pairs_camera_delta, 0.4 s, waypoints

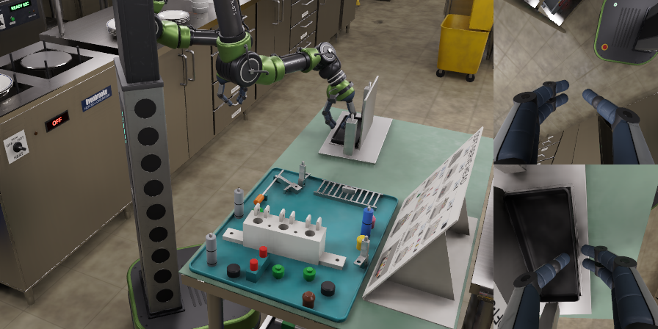R 307 -137 1849, 2 88 47, -93 -16 34, 17, tips 0 -18 146, 12 17 147, -12 17 146. L -46 -240 2080, 18 81 56, -93 33 -18, 20, tips 0 19 145, 12 -18 147, -12 -18 147. Base. Camera 1772, 0 -86 -51

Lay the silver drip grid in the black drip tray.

R: position x=-1 y=-92 z=-82 rotation rx=+0.5 ry=+6.4 rz=+4.4 grip=+1 thumb thumb_x=+0 thumb_y=+0 thumb_z=+0 index index_x=+0 index_y=+0 index_z=+0 middle middle_x=+0 middle_y=+0 middle_z=+0 | L: position x=+0 y=+0 z=+0 grip=+1 thumb thumb_x=+0 thumb_y=+0 thumb_z=+0 index index_x=+0 index_y=+0 index_z=+0 middle middle_x=+0 middle_y=+0 middle_z=+0 | base forward=+0 left=+0 turn_left=+0.0
